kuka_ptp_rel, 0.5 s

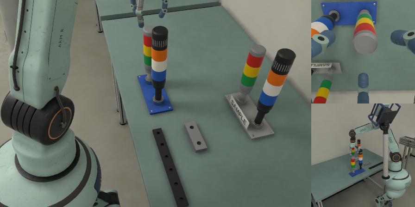R joints -51 14 92 -7 69 -7, 306 364 313, 1 0 -100, 50 87 0, 84, tips 0 -50 146, 43 25 146, -44 26 146. Torso joints 282. Base. Camera 130 -485 804, 17 67 -73, 97 -23 1

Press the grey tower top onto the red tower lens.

PTP_REL {A1 -2.07, A2 -2.31, A3 -0.81, A4 -0.04, A5 3.31, A6 1.72}
SET_middle({middle_x 1.3, middle_y -0.8, middle_z 0.0})
